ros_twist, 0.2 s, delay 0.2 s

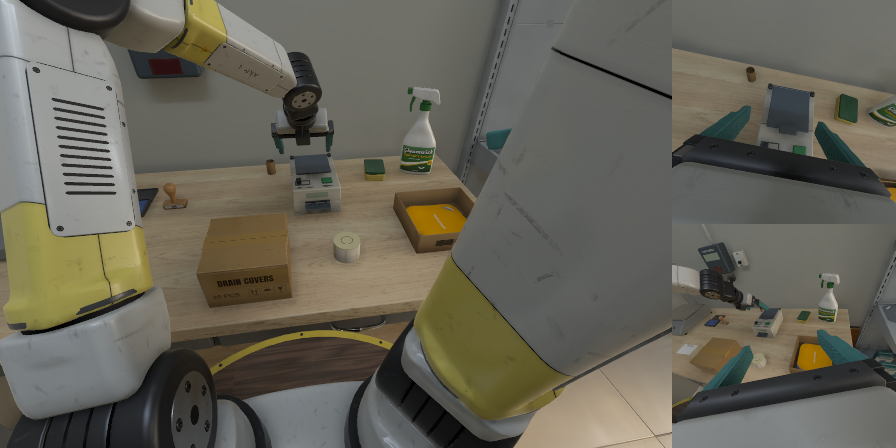R 347 -353 341, 83 34 -45, 39 -92 2, 110. L 718 -49 171, 65 -5 -76, -6 -100 1, 110. Camera -51 -14 514, 78 -12 -62, -15 -99 0

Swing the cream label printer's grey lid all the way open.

right_twist: {linear: {x: 0.000, y: 0.000, z: 0.000}, angular: {x: 0.00, y: 0.00, z: 0.00}}
right_gripper: {position: 0.110}
left_twist: {linear: {x: -0.036, y: -0.031, z: -0.031}, angular: {x: 0.02, y: 0.13, z: 0.08}}
left_gripper: {position: 0.110}
